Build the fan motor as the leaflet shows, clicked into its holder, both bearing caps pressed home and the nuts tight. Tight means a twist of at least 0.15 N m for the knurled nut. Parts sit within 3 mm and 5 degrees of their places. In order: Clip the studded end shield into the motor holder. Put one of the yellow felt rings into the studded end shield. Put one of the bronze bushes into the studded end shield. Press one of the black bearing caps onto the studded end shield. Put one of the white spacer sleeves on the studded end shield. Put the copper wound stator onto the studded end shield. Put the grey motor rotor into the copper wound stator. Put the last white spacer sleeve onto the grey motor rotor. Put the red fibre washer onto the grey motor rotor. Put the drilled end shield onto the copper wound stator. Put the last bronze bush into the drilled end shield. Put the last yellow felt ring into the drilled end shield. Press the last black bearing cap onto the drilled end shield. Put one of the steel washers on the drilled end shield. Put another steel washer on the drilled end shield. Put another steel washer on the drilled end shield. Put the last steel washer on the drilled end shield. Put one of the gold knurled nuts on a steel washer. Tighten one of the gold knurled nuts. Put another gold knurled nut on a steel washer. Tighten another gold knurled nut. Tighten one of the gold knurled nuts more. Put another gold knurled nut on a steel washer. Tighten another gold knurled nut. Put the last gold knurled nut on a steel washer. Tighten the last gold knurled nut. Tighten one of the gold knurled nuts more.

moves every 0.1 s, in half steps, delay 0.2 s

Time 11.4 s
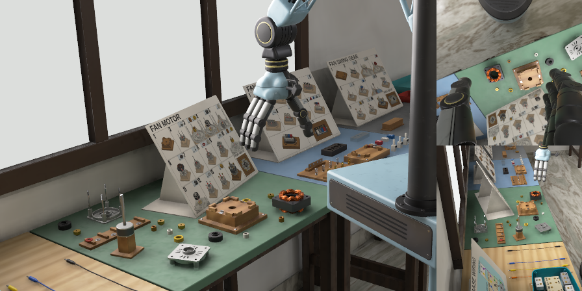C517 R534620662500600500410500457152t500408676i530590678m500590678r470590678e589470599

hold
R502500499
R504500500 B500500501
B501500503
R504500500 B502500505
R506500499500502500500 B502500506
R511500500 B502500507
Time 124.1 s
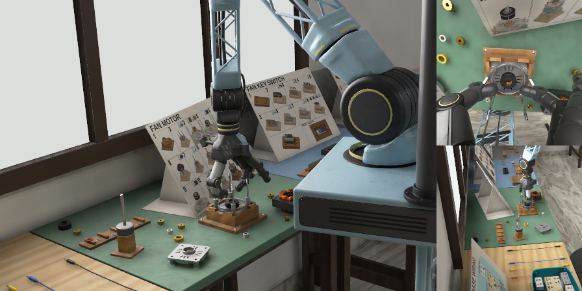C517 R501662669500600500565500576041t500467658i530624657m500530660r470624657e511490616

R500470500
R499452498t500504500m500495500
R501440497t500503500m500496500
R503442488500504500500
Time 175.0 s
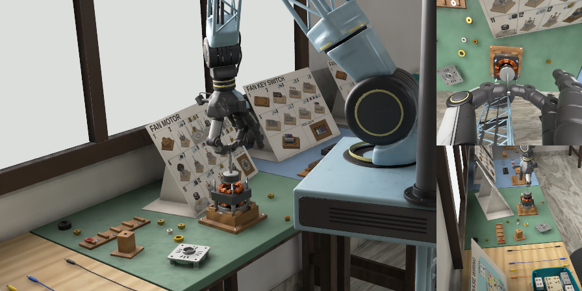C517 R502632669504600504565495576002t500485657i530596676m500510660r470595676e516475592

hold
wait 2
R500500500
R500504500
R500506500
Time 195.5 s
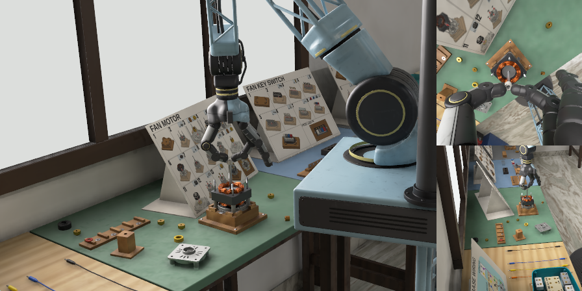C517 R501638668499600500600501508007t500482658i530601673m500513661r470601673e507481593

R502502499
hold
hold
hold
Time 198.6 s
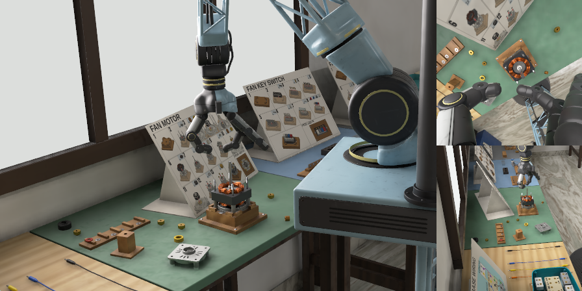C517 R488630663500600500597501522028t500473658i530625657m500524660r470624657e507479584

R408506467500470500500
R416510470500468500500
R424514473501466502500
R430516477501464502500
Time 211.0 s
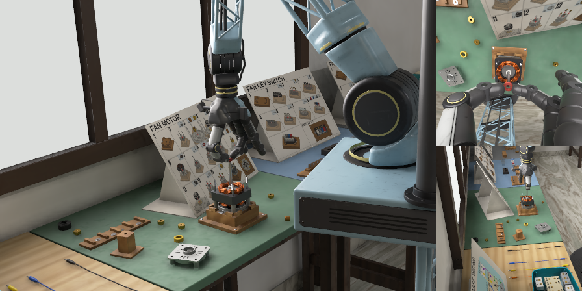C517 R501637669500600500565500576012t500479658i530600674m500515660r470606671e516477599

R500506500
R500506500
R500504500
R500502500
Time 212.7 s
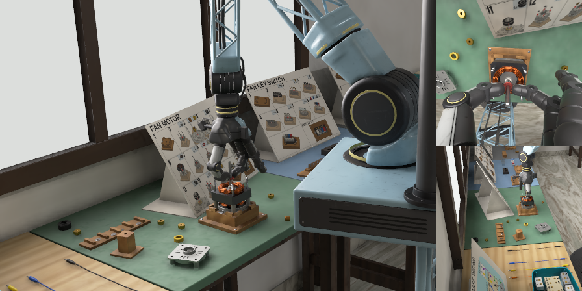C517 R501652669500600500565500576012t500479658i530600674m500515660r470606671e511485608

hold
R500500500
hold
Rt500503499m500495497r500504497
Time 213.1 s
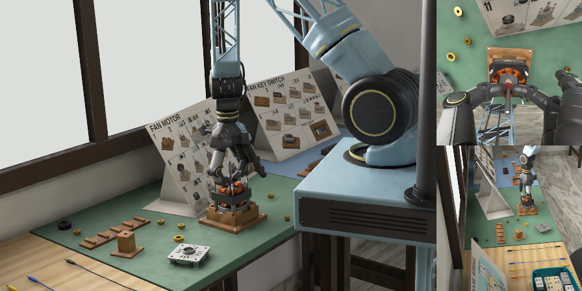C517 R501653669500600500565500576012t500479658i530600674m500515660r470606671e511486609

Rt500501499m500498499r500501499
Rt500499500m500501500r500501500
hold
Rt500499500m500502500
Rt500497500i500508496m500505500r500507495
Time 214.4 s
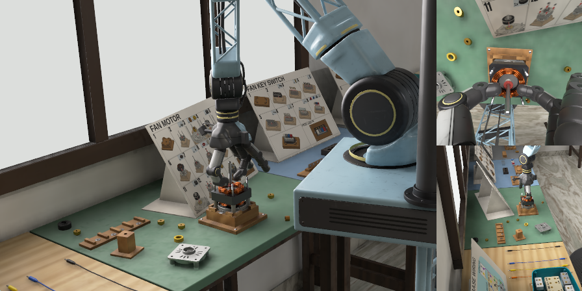C517 R501653669500600500565500576029t500473658i530620661m500525660r470623658e511486609

Ri500505496
Ri500505496
R500498500
R500488500i500503497
R500476500
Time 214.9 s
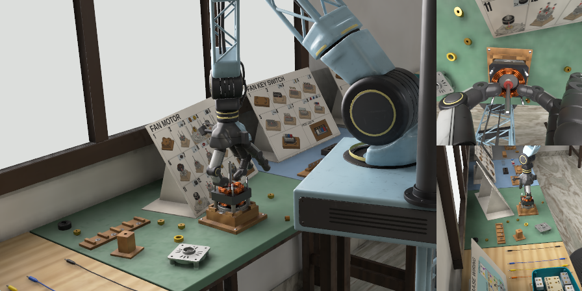C517 R501653669500600500565500576028t500473658i530623659m500525660r470624657e511486609

R500462500
R500452500
R500448500
R500448500e510476465
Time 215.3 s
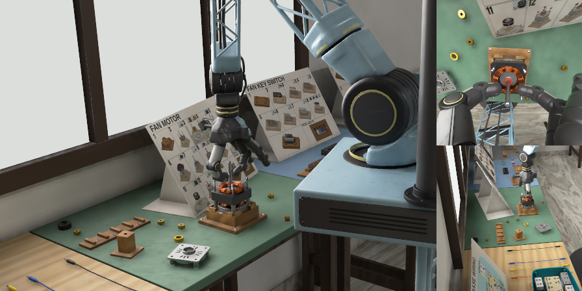C517 R501647669500600500565500576028t500474658i530624657m500525660r470624657e513481604

R500448500
R500448500
R500458500
R500470500
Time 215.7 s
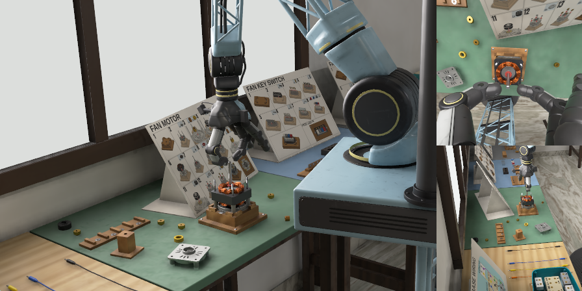C517 R501636669499600500565500576028t500474658i530624657m500525660r470624657e517476597

R500486500
hold
hold
hold
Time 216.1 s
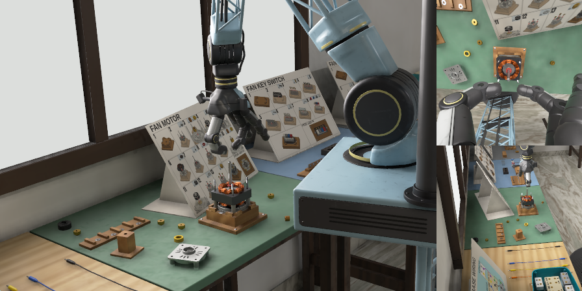C517 R501630669500600500565500576028t500474658i530624657m500525660r470624657e519474594

hold
R490498483500498500500
R481498463500494500500
R472496438500490500500
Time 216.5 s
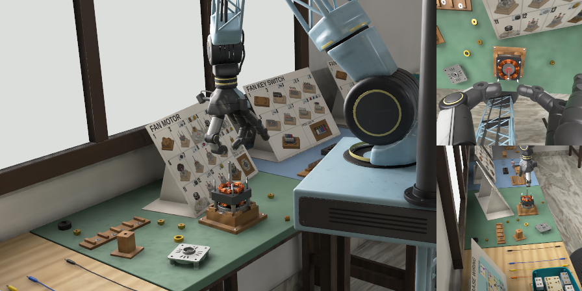C517 R501630669500600500565500576028t500474658i530624657m500525660r470624657e519474594

R465498424500486500500
R461500419500484500500
R460506417500484500500
R460514417500486500500
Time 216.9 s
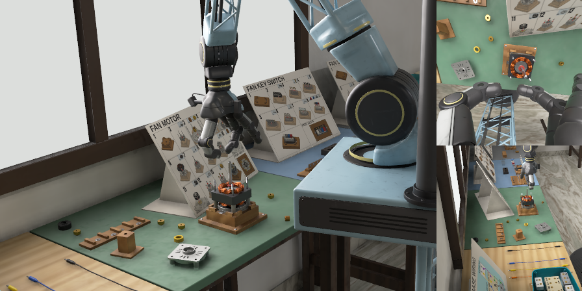C517 R494630655500600500558500581028t500474658i530624657m500525660r470624657e520471585

R461520419500486500500
R464528420497486499500
R463534424498488501500
R464538426498488501500
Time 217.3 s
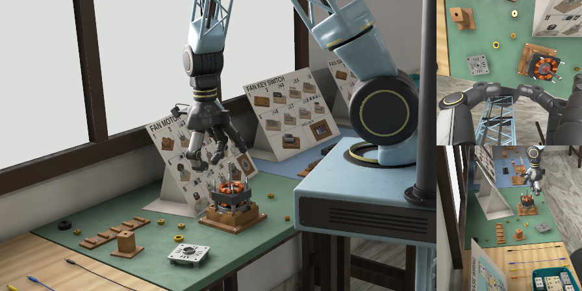C517 R486633637500600501549499587028t500474658i530624657m500525660r470624657e518470577

R465542428500488500500
R464546431500486500500
R467552436498486501500
R475566450499490503500
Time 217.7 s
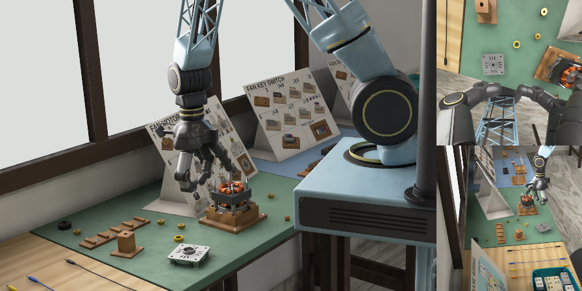C517 R478642621501600500541500591028t500474658i530624657m500525660r470624657e511474573

R483576468
R493566484
R499548494
R503524501
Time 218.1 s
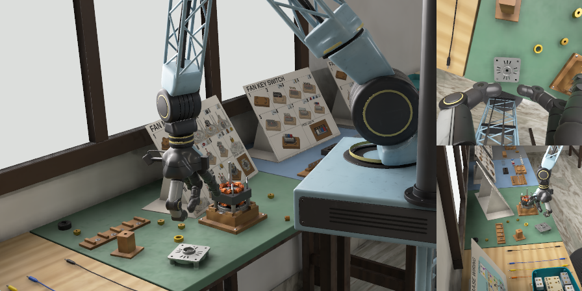C517 R473657612500600500535500594028t500474658i530624657m500525660r470624657e500482577

R501508502
hold
hold
Rt500499500
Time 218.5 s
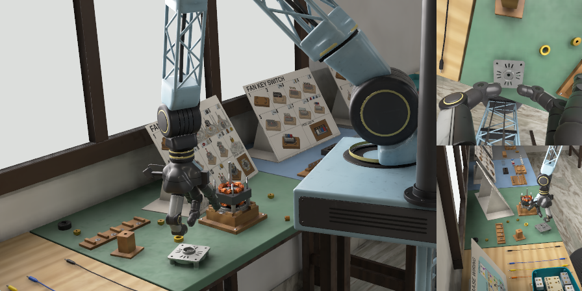C517 R473661612500600500535500594028t500474658i530624657m500525660r470624657e499484580

Rt500492507i500496504m500507507r500496504
Rt500474518i500485511m500528517r500485511
Rt500450519i500476516m500550518r500474517
Rt500446510i500475515m500554508r500472516
Ri500480510m500536500r500481510
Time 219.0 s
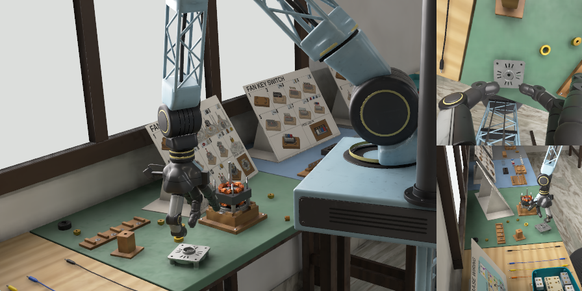C517 R473661612499600500535500594063t500458672i530615665m500543674r470615664e499484580

Rt500481497r500490505
Rt500490497m500506499
Rm500502500
Rt500500499i500497500m500498500r500497500
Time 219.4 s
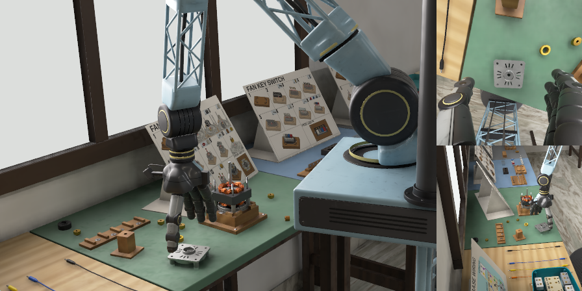C517 R473661612499600500535500594152t500412677i530591677m500589678r470591677e499484580

R500504500t500506500i500494500m500493500r500494500
R500508500t500509500i500491500m500491500r500492500
R500514500t500510500i500490500m500490500r500491500
R500516500t500509500i500490500m500490500r500490500
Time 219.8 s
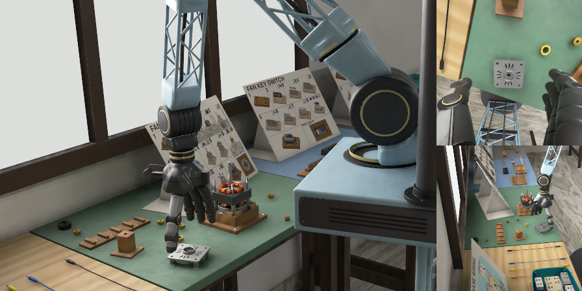C517 R473662612499600500535500594149t500413676i530586678m500585678r470586678e498484580

R501518502t500508500i500490500m500490500r500490500
R500518500t500507500i500490500m500490500r500490500
R500518500t500506499i500490500m500490499r500489500
R500518500t500506499i500495500m500496500r500495500
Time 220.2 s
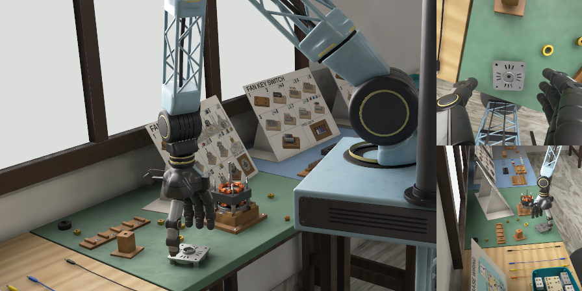C517 R473666612500600500535500594125t500424677i530572678m500572678r470573678e496487583

R500518500t500507499i500496500m500496500r500495500
R500520500t500499500r500498500
R500520500t500508501i500492500m500491500r500492500
R501518502500502500500t500501500i500499500m500499500r500499500
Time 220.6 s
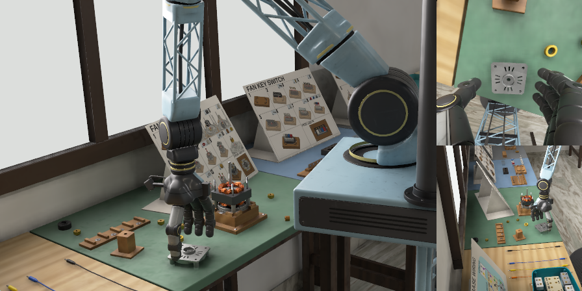C517 R473670612500600500535500594111t500431676i530565678m500565678r470565678e494490586

R503516501t500504500
R502518499
R502516499i500501500
R500510500
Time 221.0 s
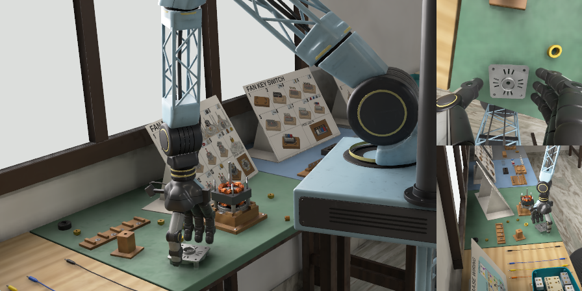C517 R473674612500600500536500593106t500433676i530562678m500562678r470562678e492493589

hold
R500500500
hold
hold
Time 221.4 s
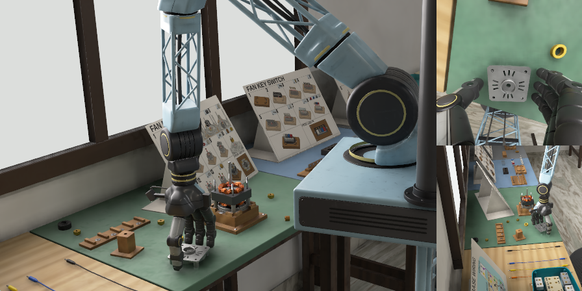C517 R473676612500600500536500593105t500434676i530563678m500563678r470563678e492494590

R500500500
R500502500
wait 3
Rt500504500i500496500m500497500r500497500
Rt500506500i500495500m500495500r500495500
Ri500495500
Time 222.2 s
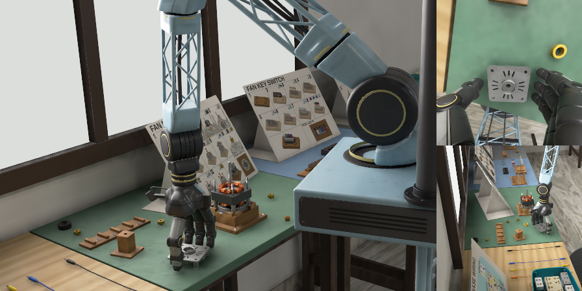C517 R473676612500600500536500593104t500435676i530562678m500562678r470562678e492494591

Ri500495500m500495500r500495500
Ri500495500m500495500r500495500
Rt500502500i500495500m500495500r500495500
Rt500503500i500495500m500495500r500495500
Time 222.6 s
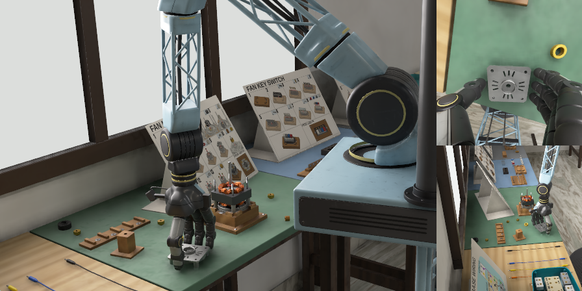C517 R473676612500600500536500593093t500439676i530556678m500556678r470556678e492494591

Rt500504500i500495500m500495500r500495500
Rt500504500i500495500m500495500r500495500
Rt500504500i500495500m500495500r500495500
Rt500504500i500495500m500495500r500495500
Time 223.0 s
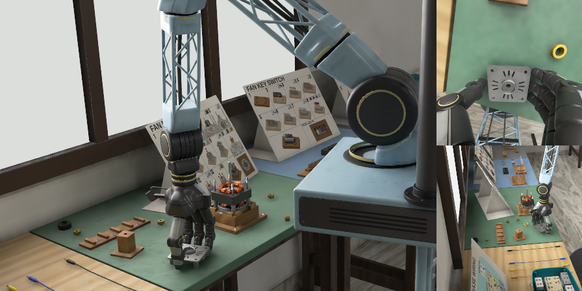C517 R473676612500600500536500593084t500443676i530550678m500550678r470550678e492494591

Rt500499500i500495500m500495500r500499500
Rt500503500i500499500m500499500
Rt500506500i500499500m500499500r500498500
Rt500509500i500499500m500499500r500497500
Ri500498500m500498500
Ri500496500m500496500r500496500
Rm500496499
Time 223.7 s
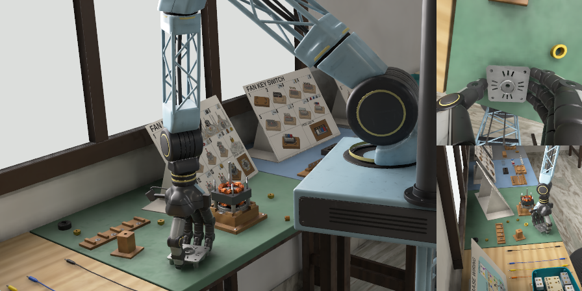C517 R473676612500600500536500593080t500445676i530548678m500548678r470548678e492494591

hold
hold
Rt500512499i500494499m500494499r500494499
Rt500517498i500491499m500492499r500491499
hold
Rt500517498i500491499m500491499r500490499
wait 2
R500496500
R500492500
R500486500
R500482500
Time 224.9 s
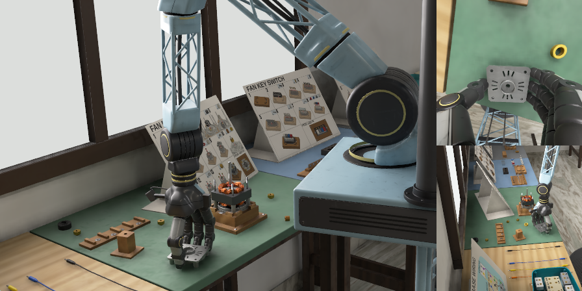C517 R473675612500600500536500593079t500445676i530547678m500547678r470548678e492494590

R500476500
R502472499
R502472499
R501472502
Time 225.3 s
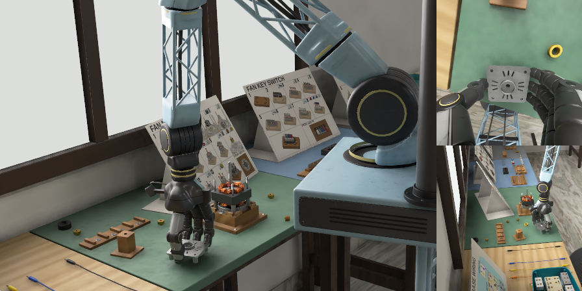C517 R473671611499600500536500593079t500446676i530547678m500547678r470548678e494490587

R501478502
R498484501
R498492501
hold
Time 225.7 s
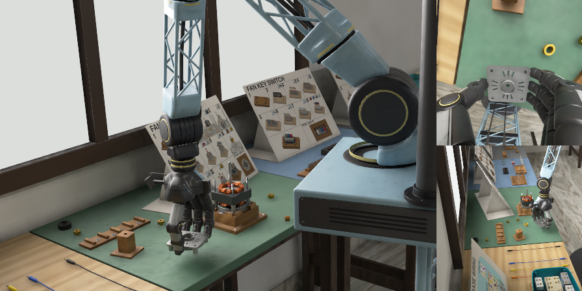C517 R473666612499600500536500593079t500446676i530547678m500547678r470548678e497487583

hold
R503482501
R502462505
R504442509
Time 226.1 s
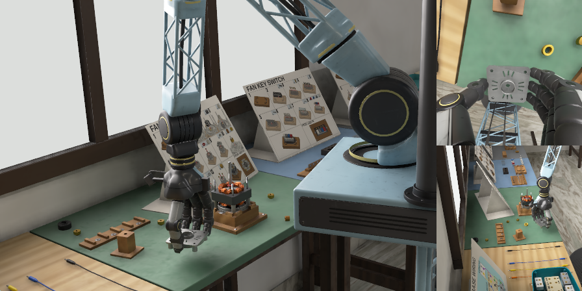C517 R473665612500600500536500593079t500445676i530547678m500547678r470548678e497486582

R506430517
R509426524499502498500
R517428532499504498500
R520434539499508498500
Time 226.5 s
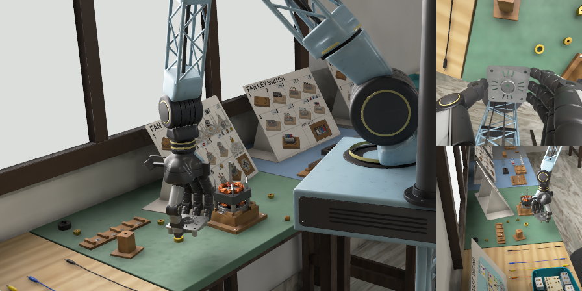C517 R474652615499600500536500593079t500446676i530547678m500547678r470548678e506477575

R523440545502512499500
R524444548502514499500
R526446552499514498500
R528452557499514498500
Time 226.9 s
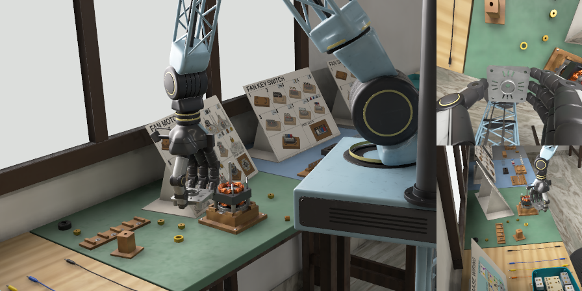C517 R479638623499600500543500590079t500446676i530547678m500547678r470548678e516470573

R532462560500514500500
R533472564500512500500
R536480569502512499500
R533490573502510499500
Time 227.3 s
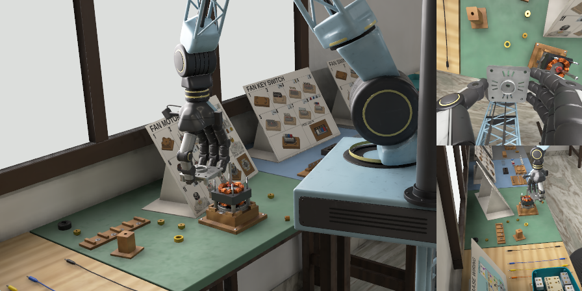C517 R485629635499600499552501585079t500446676i530547678m500547678r470548678e522468576

R534498570500510500500
R534502570500510500500
R533502573500510500500
R532504571502512499500
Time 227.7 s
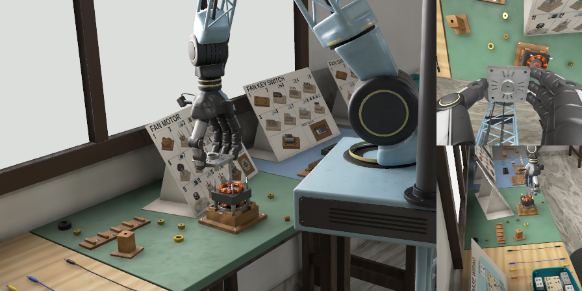C517 R493627651499600499559501581079t500446676i530547678m500547678r470548678e522469584

R531506569503512501500
R527508554501508502500e488516532
R518510536e489514525
R507506516
